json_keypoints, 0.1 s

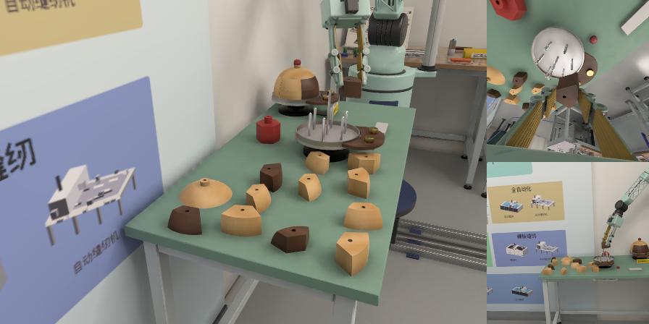R 765 -239 232, 48 10 -87, -23 97 -2, 52. Base. Camera 1923 -397 512, -90 -12 -43, -12 99 -2
{"arm": {"points": [707.1, -251.4, 336.5, 773.3, -274.4, 232.7, 756.4, -204.2, 231.4]}, "base": [0.0, 0.0, 0.000]}

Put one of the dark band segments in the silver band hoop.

{"arm": {"points": [692.7, -246.7, 306.5, 756.1, -264.4, 201.3, 741.9, -203.4, 201.2]}, "base": [-0.1, 0.0, 0.000]}
